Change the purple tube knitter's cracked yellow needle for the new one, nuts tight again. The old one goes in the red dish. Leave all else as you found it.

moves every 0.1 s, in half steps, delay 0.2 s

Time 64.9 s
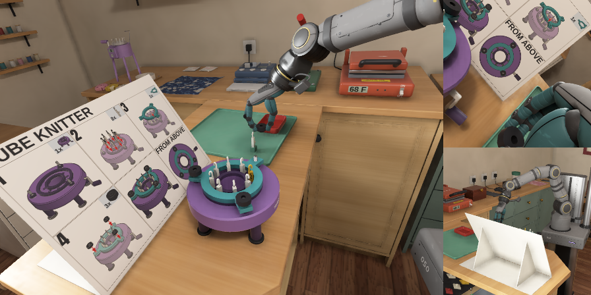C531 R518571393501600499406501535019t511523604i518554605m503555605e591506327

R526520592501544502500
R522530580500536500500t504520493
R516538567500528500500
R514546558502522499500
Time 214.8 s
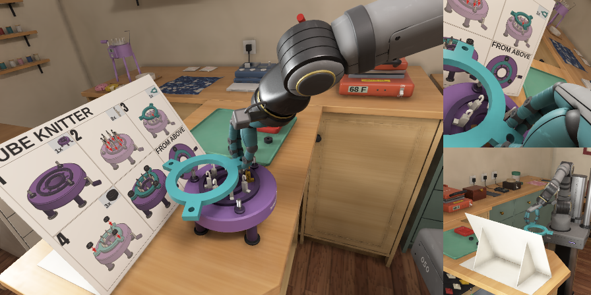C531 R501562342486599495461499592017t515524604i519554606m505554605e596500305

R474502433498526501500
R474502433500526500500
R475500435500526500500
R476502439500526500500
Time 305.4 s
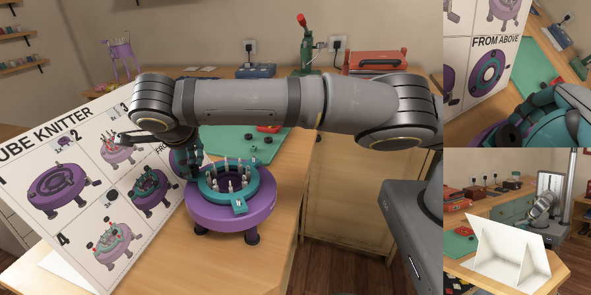C531 R476574358499600500518501598036t513515605i518564605m503563605e552539328

R501480502500494500500i500499500
R500480503500470500500
R500488500500442500500
R502494499500420500500e573414448
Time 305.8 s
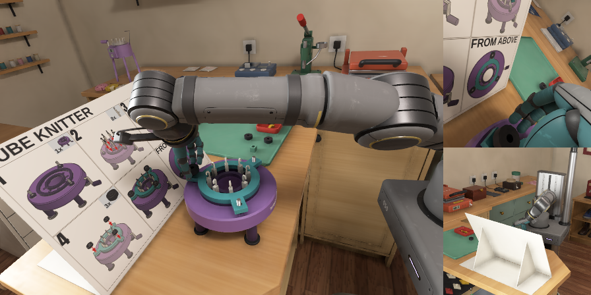C531 R476572358499600500517501599036t513515604i518564605m503564605e552538328

R503498497502398499500
R503500500502378499500
R503500500500364500500
R503502497500356500500
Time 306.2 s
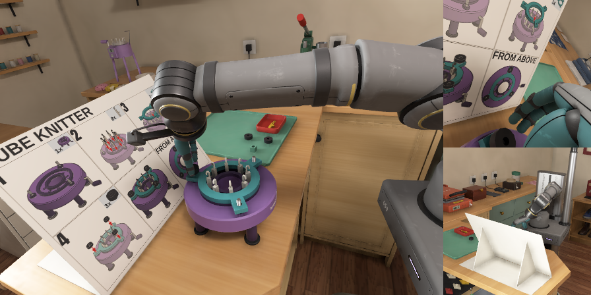C531 R476571358500600499479501598036t513515604i518564605m503564605e562526321

R503502497498356501500
R502500499500358503500
R501494502500360503500
R500492503501362504500
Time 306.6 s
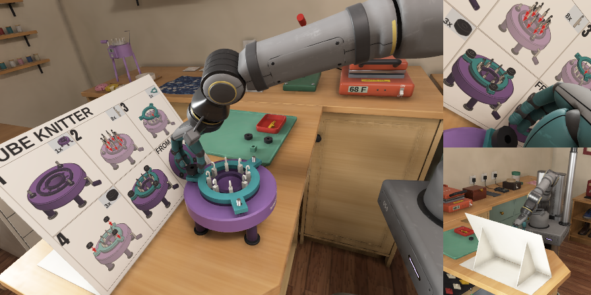C531 R476572357502600499417503555036t513515604i518564605m503564605e574511329

R498492504498360504500
R497492503495358504500
R498500504495386504500
R500512503495430504500
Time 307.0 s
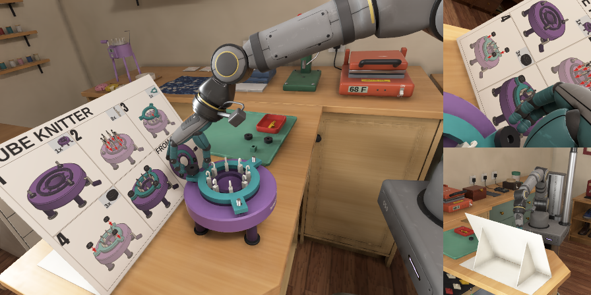C531 R477572357503600502402503481036t513515604i518564605m503564605e576510345

R501516502
R501514502
hold
hold
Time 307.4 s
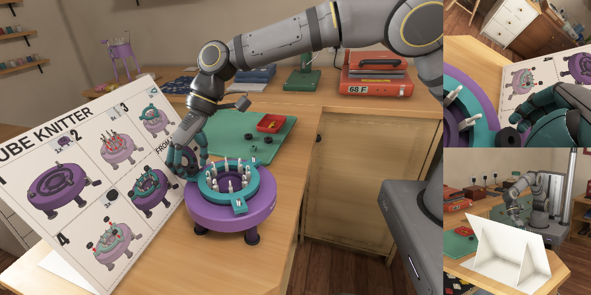C531 R477573357501600502423501437036t513515604i518564605m503564605e570515354

hold
hold
Rt500504500i500496500m500496500
Rt500505500i500495500m500495500
Rt500505500i500495500
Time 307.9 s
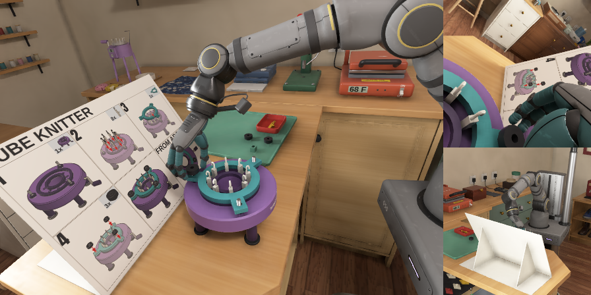C531 R477574357501600501423501436036t513515604i518564605m503564605e569516354

Rt500504500i500495500m500495500
Rt500504500i500495500m500495500
Rt500504500i500495500m500495500
Rt500505500i500497500m501500500
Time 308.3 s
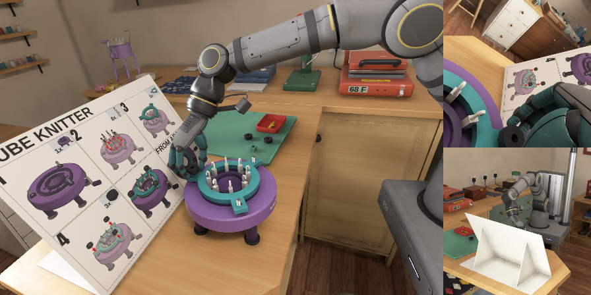C531 R477574357501600501423501436025t513520605i518558605m503558605e569516354

Rt500505499i500497499m500499499
Rt501512496i500492497m500496498
Rt501517494i499488496m500493497
R500498500500510500500t501513496i499491497m500494498
R498498501500546500500
R498498501500582500500
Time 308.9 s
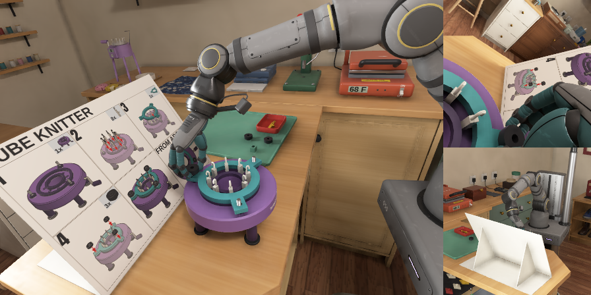C531 R477574357501600501423501436019t513523604i518555605m503556605e569516354

R498498501500610500500
R498498501501620502500
R498498501500622503500t501515496i500490498
R498498501500622503500t501517495i500489497m501494498e506498400
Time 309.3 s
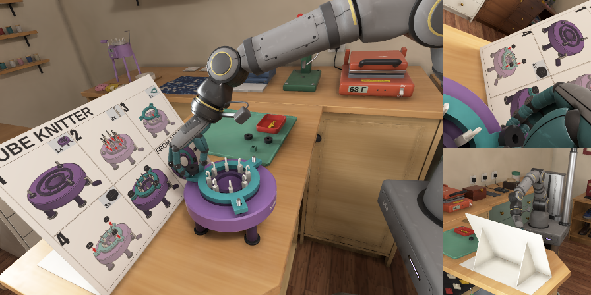C531 R477574357502600500403502475019t513523604i517555605m503556605e574511349

R500498503500624503500t501518494i500487496m501493498
R498496504501624502500t501518494m501492498
R498496504504626502500
R501496504506626501500t502518494
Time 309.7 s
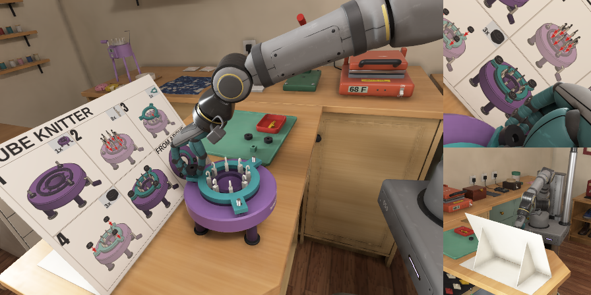C531 R476574357501600498409502542019t513524604i519554605m504556605e576510334

R501496504506626501500
R501496504503624500500t501516495i498490497m500493498
R503496503501616502500t501518494i498488496m500492497
R503498503501608502500t502519494
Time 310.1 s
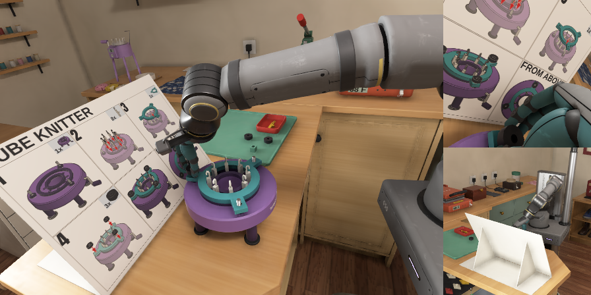C531 R475574358500600499458501591019t513523604i519554605m504556605e567520320

R504498502500580500500
R506500501500546500500
R506498501
Rt501516495i499490497m500493498
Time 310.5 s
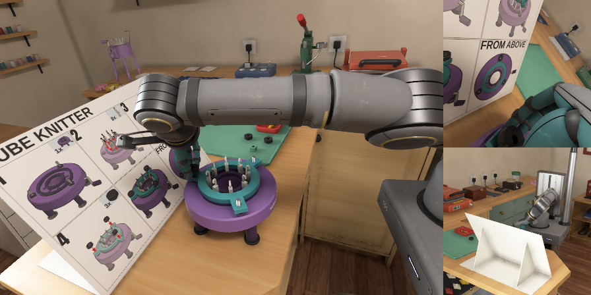C531 R475574358499600500513500599019t513524604i518554605m504556605e554536324

R504498499499502498500t501518494i499488496m500493497
Rt501519494
hold
Rt500519494
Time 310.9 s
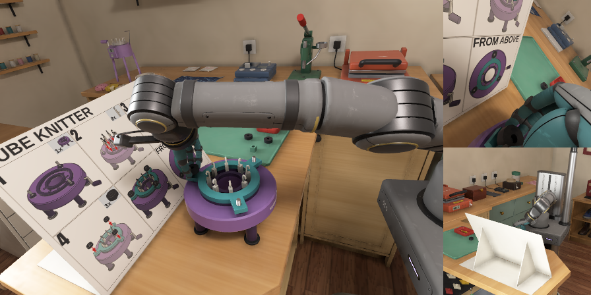C531 R475574358499600500518500598019t514524604i518554605m503555605e552539327

Rt500512496i499492497m500495498
Rt500503500i500498500m500499500
Rt500499500i500501500m500501500
Rt500498500i500501500m500501500
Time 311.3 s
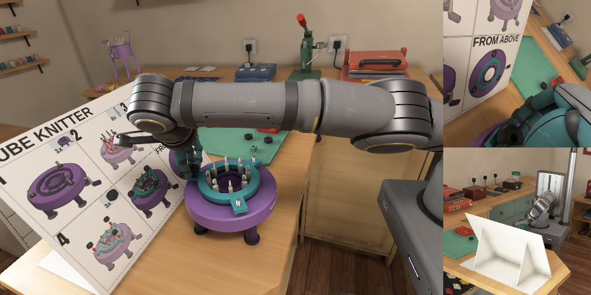C531 R475574358500600500518500598019t514524604i518555605m503556605e551540328

Rt499498500i500501500m500502500
R501498502t499498500i500502500m500502500
Rt499494500i500506500m500506500
Rt499494500i499507500
hold
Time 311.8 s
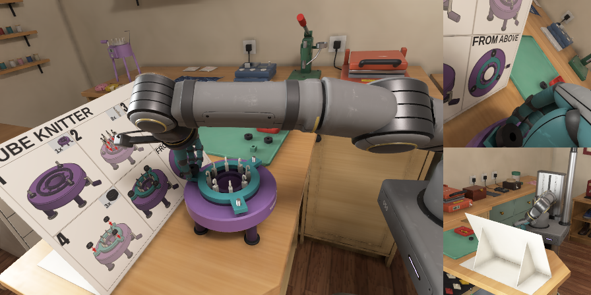C531 R476574358500600500518501598025t514520605i518558606m503558605e551540327

Rt499498500i500502500
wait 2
R501496502
R501486502
R500478500500492500500
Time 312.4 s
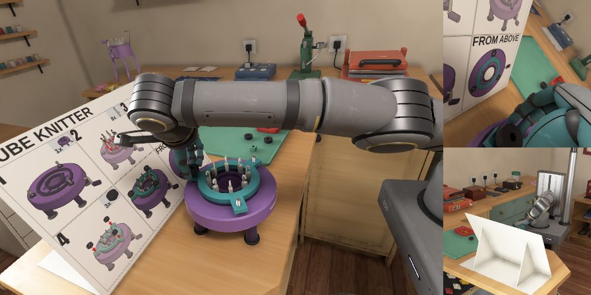C531 R476574358500600499518501598036t513515605i518564606m503563605e551540328

R500480500500466500500
R500488500500440500500
R502494499500418500500
R503498500500396500500
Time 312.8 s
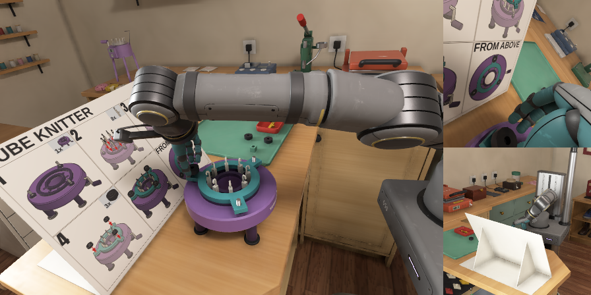C531 R475571358500600499509501600036t513515605i518564606m503563605e552538327

R503500500500376500500
R503502500500362500500
R504504499500356500500
R503502497501354502500
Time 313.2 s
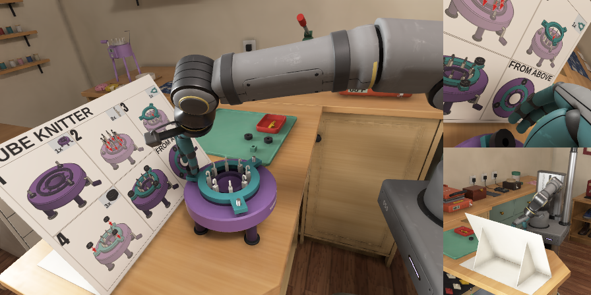C531 R476571358501600499452502588036t513515605i518564606m503563605e565522320

R503498497500354503500
R502492499501354504500
R501490502499354506500
R500490503498354504500
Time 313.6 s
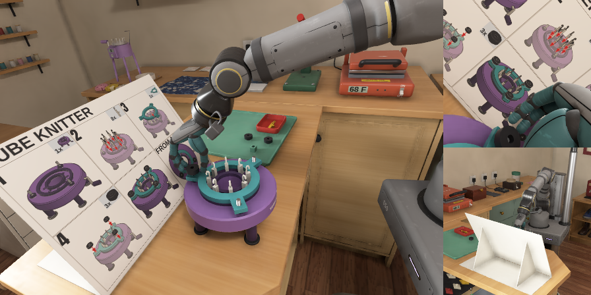C531 R477572357503600500403503526036t513515605i518564606m503563605e576510334

R498494501495360504500
R498504501495398504500e452544555
R500514503495442504500
R501514502497476503500
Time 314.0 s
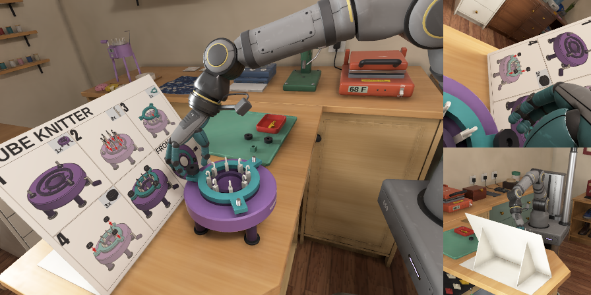C531 R477572357502600502414503450036t513515605i518564606m503563605e573512349

hold
hold
hold
hold
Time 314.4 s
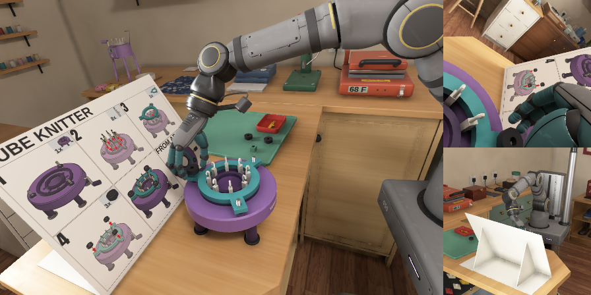C531 R477573357500600501423501436036t513515605i518564606m503563605e569515353

Rt500504500i500496500m500497500
Rt500506500i500494500m500495500
Ri500494500m500495500
Rt500505500i500493500m500494500
Rt500505500i500493500m500494500
Rt499500500i500493500m500494500
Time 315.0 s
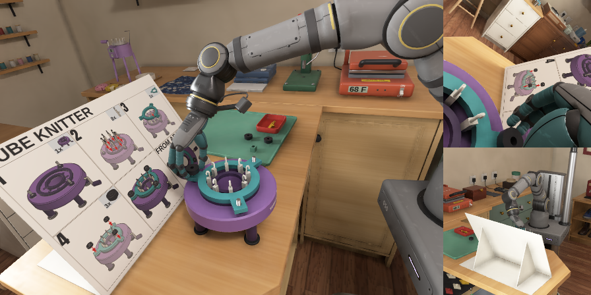C531 R477574357500600501423501436027t513520605i518559606m503559605e569515353

R500500500500506500500m500499500
R498500501500538500500t500508498i499494498m500497498
R500500503500576500500t501518495i499491496m500495497
R500500503500606500500t502523492i499488495m500493497
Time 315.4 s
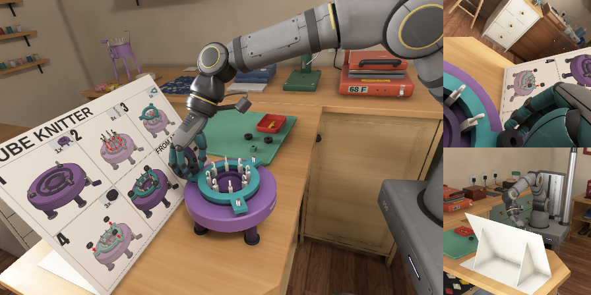C531 R477573357500600501423501436022t513520605i518553606m503555606e569515353

R500500503500618500500t502515496i499492497m500495498
R500500503498622501500t502515496i499491497m501494498
R500500503500624503500t502514496i499490497
R500500503500624503500t502515495i499488496m501492497
